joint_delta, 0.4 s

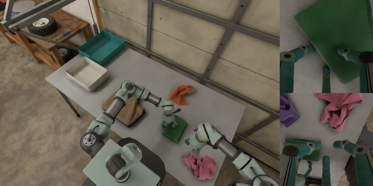R joints 112 47 -105 124 -108 100 64, 401 -207 1000, 0 1 -100, -94 35 0, 35, tips 0 -26 147, 22 13 146, -22 12 146. L joints 91 15 -110 90 -106 70 -32, 506 -7 841, 1 -19 -98, 6 -98 19, 53, tips 0 34 146, 30 -17 146, -30 -17 147. Torso joints 349. Base. Camera 1 -114 1959, 45 33 -83, 59 -81 0

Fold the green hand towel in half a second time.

R500500500500500500500501t500500500i500500501m500500500 L497498499497498498501501t500500500i500500500m500500500 B500500500
